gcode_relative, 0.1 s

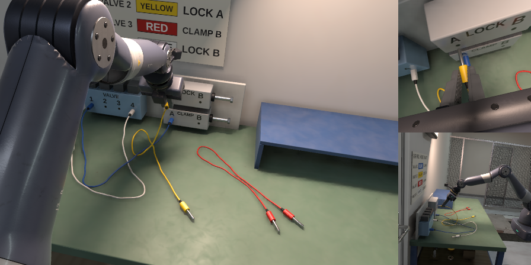R 778 6 130, 55 1 -83, 2 -100 -1, 12. Base. Camera 33 -210 555, 82 13 -56, 19 -98 6

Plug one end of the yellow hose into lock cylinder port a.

G91 G1 X3.6 Y0.1 Z0.0 A0.0 B0.0 C0.0 S0.2
